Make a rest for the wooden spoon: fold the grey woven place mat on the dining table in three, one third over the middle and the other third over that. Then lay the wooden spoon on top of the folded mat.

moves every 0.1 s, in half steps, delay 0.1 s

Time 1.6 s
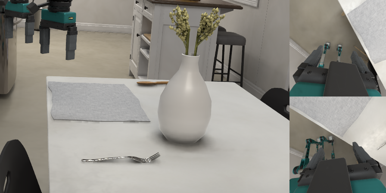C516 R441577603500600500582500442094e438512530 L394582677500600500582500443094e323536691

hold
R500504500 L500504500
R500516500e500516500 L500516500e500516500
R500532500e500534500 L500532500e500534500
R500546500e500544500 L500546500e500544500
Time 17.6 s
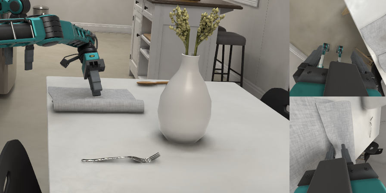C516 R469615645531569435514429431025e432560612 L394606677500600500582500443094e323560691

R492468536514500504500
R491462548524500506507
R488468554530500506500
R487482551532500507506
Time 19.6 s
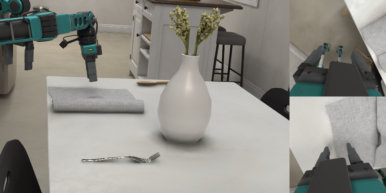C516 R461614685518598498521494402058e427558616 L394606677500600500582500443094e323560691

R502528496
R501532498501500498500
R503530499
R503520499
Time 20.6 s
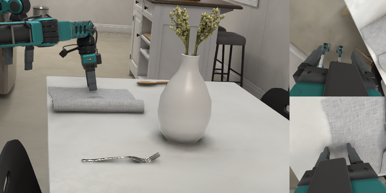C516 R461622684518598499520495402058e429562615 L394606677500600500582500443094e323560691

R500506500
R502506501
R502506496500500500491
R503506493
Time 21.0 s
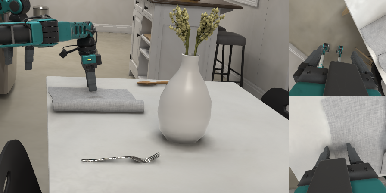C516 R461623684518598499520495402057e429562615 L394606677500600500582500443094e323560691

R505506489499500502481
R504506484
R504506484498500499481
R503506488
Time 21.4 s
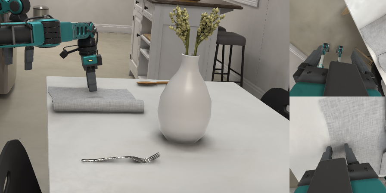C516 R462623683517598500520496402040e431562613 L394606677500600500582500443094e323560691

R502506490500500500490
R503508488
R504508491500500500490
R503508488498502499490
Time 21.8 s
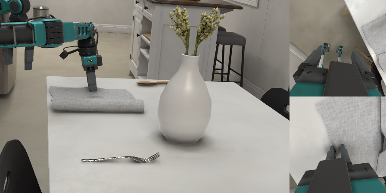C516 R462623680518598500521496402021e434562610 L394606677500600500582500443094e323560691

R502508490500500500494
R503508488500500500495
R505508489
R503508493
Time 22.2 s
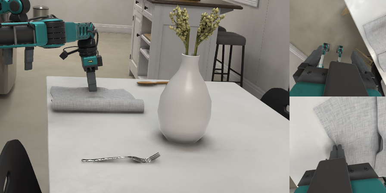C516 R463623678518598500520496402005e435561607 L394606677500600500582500443094e323560691

hold
R502508496497500501490
hold
hold
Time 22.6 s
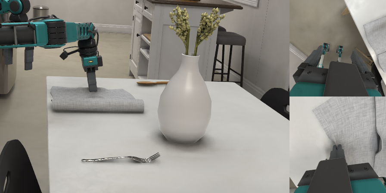C516 R463623678518598499520496402004e436561607 L394606677500600500582500443094e323560691

R502502494510500502500
R504496491520500504500
R505490489528500505500
R501482492532500507500
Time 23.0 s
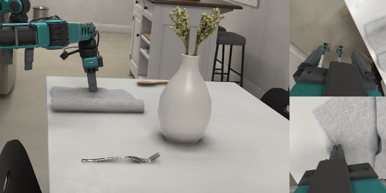C516 R463623677517598506520503402004e439561601 L394606677500600500582500443094e323560691

R500480489534500508500
R504482486536500508500
R504486484536500508500
R503490484534498508500
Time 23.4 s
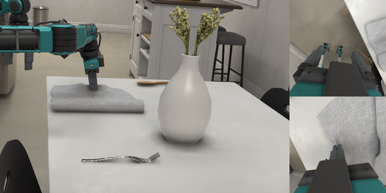C516 R464619674512594531519528406004e447562584 L394606677500600500582500443094e323560691

R503492482534498508500
R503492482534500508500
R505494478534500508500
R506492474534500508500
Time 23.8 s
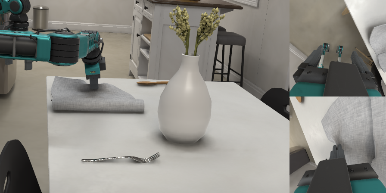C516 R464616670507584554518552417004e450565568 L394606677500600500582500443094e323560691

R508490464532500507500
R509488452527500507500
R511488444520500504500
R512488440512500503500
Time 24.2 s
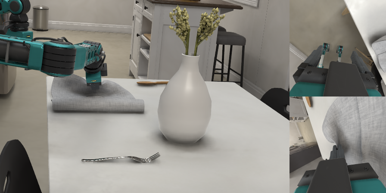C516 R466614662503569572514571431004e450568551 L394606677500600500582500443094e323560691

R513486438
R514486436502498501500
R514486436
R513486438498500499500
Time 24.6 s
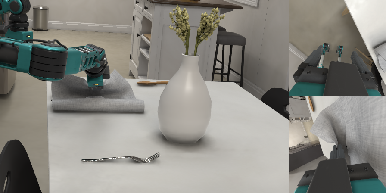C516 R469611648502565576514575435004e446567537 L394606677500600500582500443094e323560691

R513490438496500500500
R513492438496500500500
R515498439494500500500
R511504442494500500500
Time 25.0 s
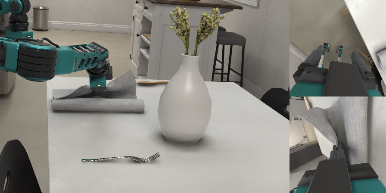C516 R472609634502567575514574434004e442565526 L394606677500600500582500443094e323560691

R508508456496500500500
R506506470496500498500
R504504484
hold
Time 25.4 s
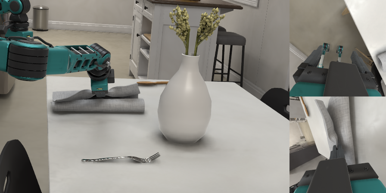C516 R474610624503569572515571431004e438563520 L394606677500600500582500443094e323560691

hold
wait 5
R500500500500500500521
hold
hold
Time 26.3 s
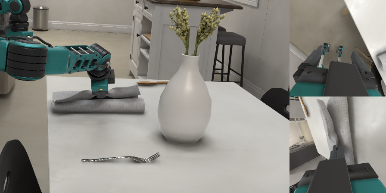C516 R474610624503570572515571431004e438563520 L394606677500600500582500443094e323560691

hold
hold
hold
hold
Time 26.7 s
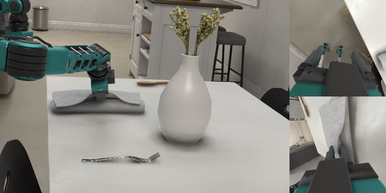C516 R474610624503570572515571431025e438563520 L394606677500600500582500443094e323560691

hold
hold
R504490491496500500500
R505480478492500499500
R509468458487502495500
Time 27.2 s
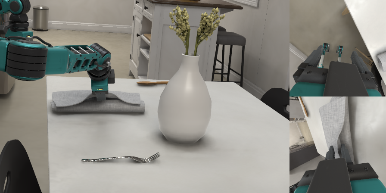C516 R474609623503571571515570430025e438563520 L394606677500600500582500443094e323560691

R511464437482502490500
R512474416481504483500e466494453
R511490403482508475503e451494442
R510502398482510471500e442492441
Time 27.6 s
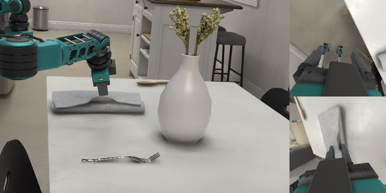C516 R476603610510578562518559422025e433562513 L394606677500600500582500443094e323560691

R510506400482508471500
R511506401482508471500
R511504401483508469500
R510504400483510469500
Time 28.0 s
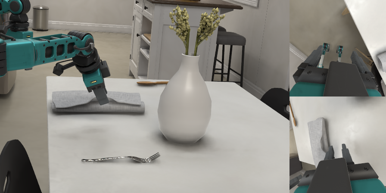C516 R479603587532581549524543413028e419559500 L394606677500600500582500443094e323560691

R510504400484510471500e422492458
R509504402484508471500e423496466
R510502400483508469503e421492471
R510502400483510469500e423496476
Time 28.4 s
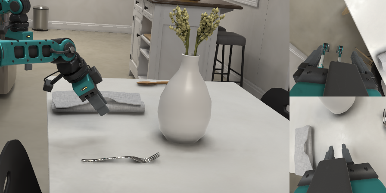C516 R481604565554576536526526407028e401557491 L394606677500600500582500443094e323560691

R510502400482510471500e427502482
R508506399483510473500e428510485
R507516401486508477500e435520490
R506528414491506481500e447520493
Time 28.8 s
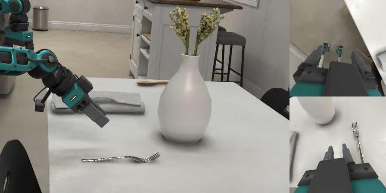C516 R483605543572566522523508403031e385557486 L394606677500600500582500443094e323560691

R504536430494504489500e468500498
R501532451496502494500e487488501
R501524472e497490501
R501512487e502494501
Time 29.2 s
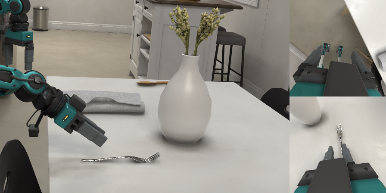C516 R483611527579559517521500402031e377558486 L394606677500600500582500443094e323560691

hold
hold
hold
R503508499501502498500
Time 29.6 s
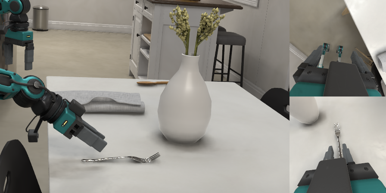C516 R484613525579559517521500402031e377557486 L394606677500600500582500443094e323560691

R507518499502502496500
R509526499502502496500
R508530501500502496500
R504528500
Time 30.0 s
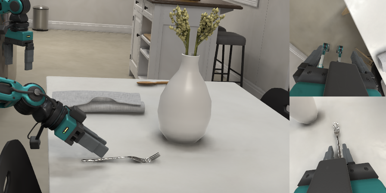C516 R485617525581557516520500402031e377563486 L394606677500600500582500443094e323560691

R501520498
R500510500
R500504500
hold
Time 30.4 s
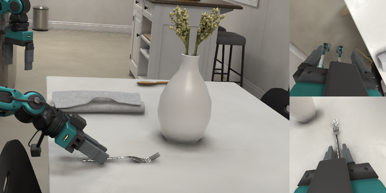C516 R485621525581556516519500402031e377569486 L394606677500600500582500443094e323560691

hold
hold
R500504500
R500504500500500500491
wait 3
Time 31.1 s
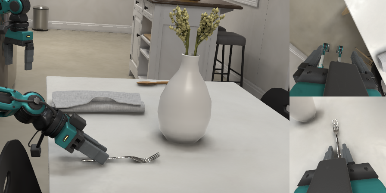C516 R485621525582556516519500402027e377569486 L394606677500600500582500443094e323560691

hold
hold
R501504498499500502478
hold
R500504500
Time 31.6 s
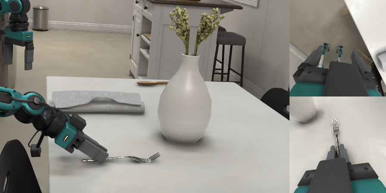C516 R485621525582556516519500402013e377569486 L394606677500600500582500443094e323560691

hold
hold
R500506500
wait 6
R502496501500500500500
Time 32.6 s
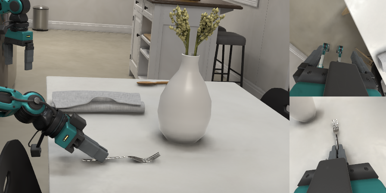C516 R485621525582556516519500402009e377569486 L394606677500600500582500443094e323560691

R502490501501500498500
R505474504502498494500
R505464504502498494500
R505468504502498494500
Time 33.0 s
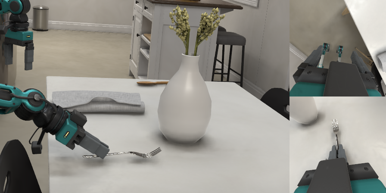C516 R486617526583554517520500402009e377568486 L394606677500600500582500443094e323560691

R503478503e498486499
R502488501e503486499
hold
hold
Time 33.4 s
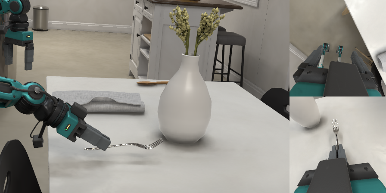C516 R487613526583552518521501402009e377564486 L394606677500600500582500443094e323560691

hold
R494496508496492494500e502480501
R490490519492484488500e499460502
R485486524490480487500e501456503
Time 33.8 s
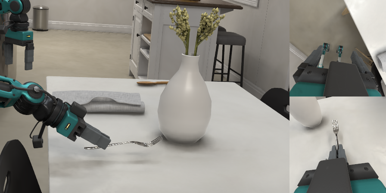C516 R485612528584549521526497404009e377560486 L394606677500600500582500443094e323561691

R485486524490480487500e502458505
R484488523490480487500e502458505
R486492522491480490500e503468503
R488490519493482491500e503474503
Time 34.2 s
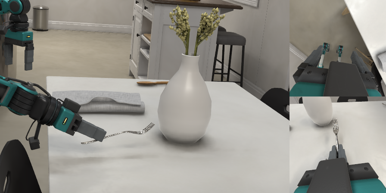C516 R483610533585544530538488409009e378553487 L394606677500600500582500443094e323561691

R489492517495484491500e503478503
R487490521493484491500e500478504
R486488522492482488500e504476506
R486488522492480488500e504478506
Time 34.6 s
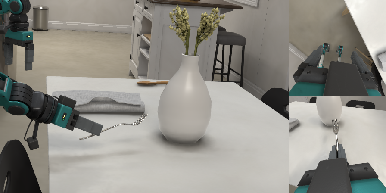C516 R480608537583540538549480415009e378547488 L394606677500600500582500443094e323560691

R484488528490476487500e502484505
R482484533488474482500e506480507
R479484539486472481500e517468511
R481484544486472481500e525462513
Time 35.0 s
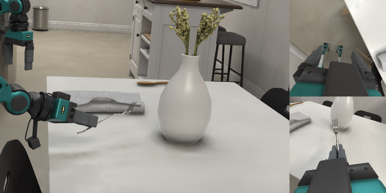C516 R476605543579535550560466427009e379542489 L394606677500600500582500443094e323561691

R482484547484474480500e532466518
R486484548484474480500e530470517
R491482553483476478500e529480512
R492484560484478476500e524498504
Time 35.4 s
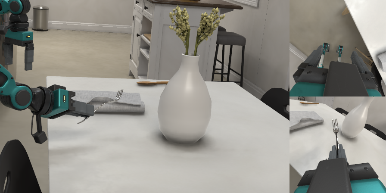C516 R473601554573530562567449446009e385535492 L394606677500600500582500443094e323561691

R497484564484480476500
R503484571482484475500
R506484574481486473500
R507484577481486473500
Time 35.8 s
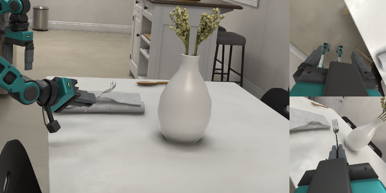C516 R472598569569526568562431463009e391538492 L394606677500600500582500443094e323561691

R509484576481486473500
R509484576479486472500
R508486575479486472500
R506486574481486473500
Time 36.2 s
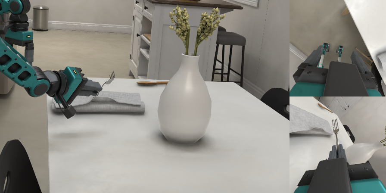C516 R474594586566522571549415481009e403539496 L394606677500600500582500443094e323561691

R508484575482486471500
R509484576482486471500
R508486575481486473500
R508486575481486473500
